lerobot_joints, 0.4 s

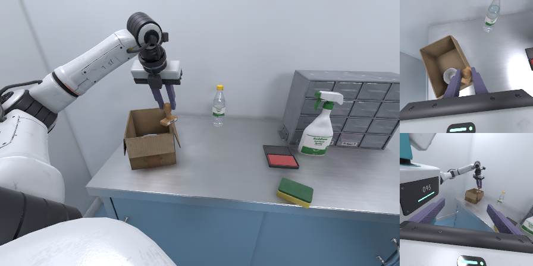R joints 33 41 -3 129 -56 73 -30, 312 -68 1228, -9 99 -14, 100 10 3, 128. L joints 124 90 -95 101 -109 100 49, 415 607 1139, 34 34 -88, 72 -70 0, 30. Torso joints 390. Camera 126 70 1383, 54 67 -51, 78 -63 0
{"right_j1.pos": 33.1, "right_j2.pos": 41.3, "right_j3.pos": -3.0, "right_j4.pos": 128.6, "right_j5.pos": -55.9, "right_j6.pos": 73.3, "right_j7.pos": -29.8, "right_grip.pos": 100, "left_j1.pos": 123.5, "left_j2.pos": 90.5, "left_j3.pos": -94.8, "left_j4.pos": 100.5, "left_j5.pos": -108.8, "left_j6.pos": 100.4, "left_j7.pos": 49.1, "left_grip.pos": 23, "t1.pos": 389.7}

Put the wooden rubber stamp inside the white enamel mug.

{"right_j1.pos": 33.1, "right_j2.pos": 41.4, "right_j3.pos": -3.0, "right_j4.pos": 128.6, "right_j5.pos": -55.8, "right_j6.pos": 73.3, "right_j7.pos": -29.8, "right_grip.pos": 100, "left_j1.pos": 123.4, "left_j2.pos": 96.0, "left_j3.pos": -90.9, "left_j4.pos": 95.8, "left_j5.pos": -113.6, "left_j6.pos": 103.2, "left_j7.pos": 44.0, "left_grip.pos": 14, "t1.pos": 389.7}
